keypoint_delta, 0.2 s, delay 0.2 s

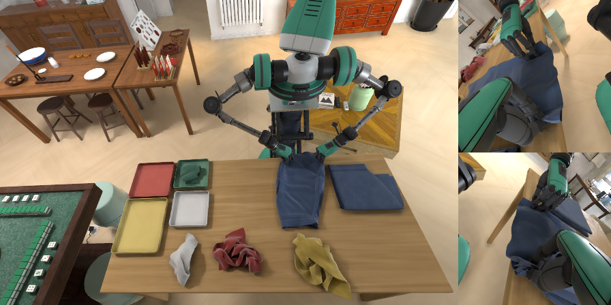R 233 1088 774, 12 99 -3, 96 -12 -27, 1, tips 14 39 124, 21 53 126, 4 57 124, -12 49 122, -28 50 109. L 423 1089 771, -12 99 -3, 96 12 25, 0, tips 16 -31 123, 21 -43 123, 6 -42 123, -13 -47 122, -28 -49 109. Base. Camera 1108, -7 79 61, 100 9 0

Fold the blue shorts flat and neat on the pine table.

R500470494500499501492501503t506532483i498477490m500492497r500499499l500500500 L498469493506501502506502502t504469486i497515492m499505497l500500500 B500500500
